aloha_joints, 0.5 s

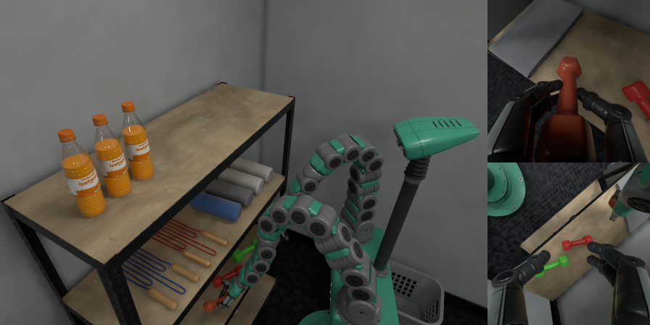R joints -30 2 -2 34 11 5 -20, 455 21 906, 29 17 -94, 71 62 34, 55, tips 0 -37 145, 12 36 146, -12 36 146. L joints -5 14 -6 34 25 -11 95, 633 244 725, 57 23 -79, 27 -96 -8, 17, tips 0 18 145, 12 -17 146, -12 -15 146. Camera 324 1015 2061, 21 -80 -56, -97 -25 0
[-0.086, 0.244, -0.110, 0.592, 0.435, -0.184, 1.660, 0.13, 0.000, 0.018, 0.145, 0.012, -0.017, 0.146, -0.012, -0.015, 0.146, -0.519, 0.043, -0.027, 0.598, 0.200, 0.092, -0.351, 0.44, 0.000, -0.037, 0.145, 0.012, 0.036, 0.146, -0.012, 0.036, 0.146]

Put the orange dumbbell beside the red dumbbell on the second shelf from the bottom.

[-0.075, 0.361, -0.089, 0.581, 0.288, -0.405, 1.683, 0.01, 0.000, -0.008, 0.132, 0.012, 0.005, 0.136, -0.012, 0.007, 0.136, -0.518, 0.043, -0.026, 0.598, 0.199, 0.092, -0.353, 0.45, 0.000, -0.037, 0.145, 0.012, 0.036, 0.146, -0.012, 0.036, 0.146]
